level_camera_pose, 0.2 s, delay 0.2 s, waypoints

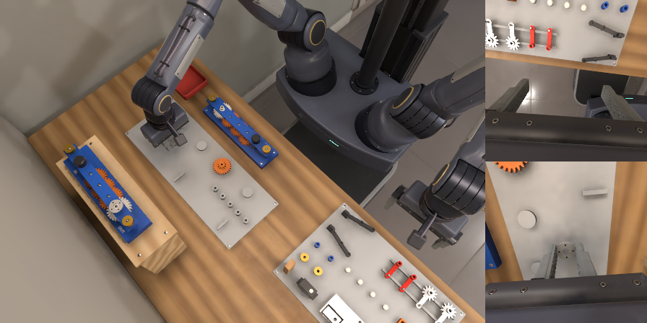R -232 942 479, 0 100 0, -74 0 -68, 27. L 322 821 214, 0 100 0, -70 0 71, 110. Base. Camera 990, -4 91 41, 100 4 0
R442736370500600500426500432027 L581705303500600500430500571110 B500500500

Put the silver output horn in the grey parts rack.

R440743369500600499426499432022
